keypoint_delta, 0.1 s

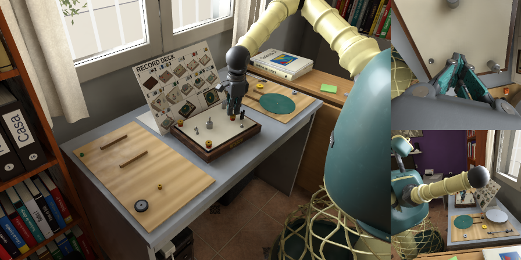R 151 639 960, 0 100 0, -17 0 98, 0. Base. Camera 734, -1 61 79, 100 1 0

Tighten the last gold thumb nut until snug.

R500500500513500470486500529 B500500500
